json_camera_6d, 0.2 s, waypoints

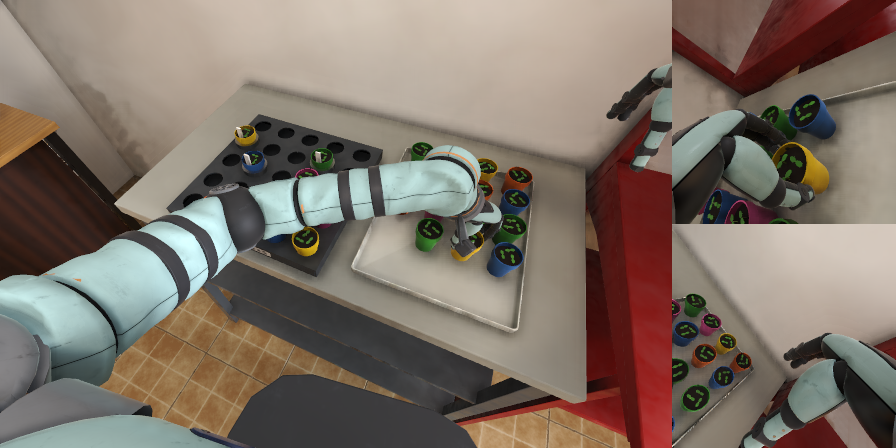R 363 -110 391, 2 58 81, 26 -79 56, 81, tips 13 -10 103, 18 89 104, 3 89 105. L 242 28 565, 2 58 81, -94 29 -18, 43, tips 13 -10 105, 17 -66 105, 3 -66 105. Base. Head 15 50. Camera 550, -2 -58 -81
{"right": {"position": [0.363, -0.110, 0.391], "rotation": [-0.965, -0.202, 0.166, 0.261, -0.788, 0.558], "gripper": 0.081, "thumb": [0.013, -0.010, 0.103], "index": [0.018, 0.089, 0.104], "middle": [0.003, 0.089, 0.105]}, "left": {"position": [0.242, 0.028, 0.565], "rotation": [0.343, 0.760, -0.553, -0.939, 0.292, -0.181], "gripper": 0.043, "thumb": [0.013, -0.010, 0.105], "index": [0.017, -0.066, 0.105], "middle": [0.003, -0.066, 0.105]}, "base": [0.000, 0.000, 0.000], "head": [0.264, 0.874]}

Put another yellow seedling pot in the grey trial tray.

{"right": {"position": [0.363, -0.110, 0.391], "rotation": [-0.965, -0.201, 0.167, 0.261, -0.788, 0.557], "gripper": 0.081, "thumb": [0.013, -0.010, 0.103], "index": [0.018, 0.089, 0.104], "middle": [0.003, 0.089, 0.105]}, "left": {"position": [0.241, 0.013, 0.545], "rotation": [0.343, 0.759, -0.553, -0.939, 0.293, -0.181], "gripper": 0.029, "thumb": [0.014, -0.025, 0.102], "index": [0.017, -0.056, 0.104], "middle": [0.003, -0.061, 0.104]}, "base": [0.000, 0.000, 0.000], "head": [0.264, 0.874]}
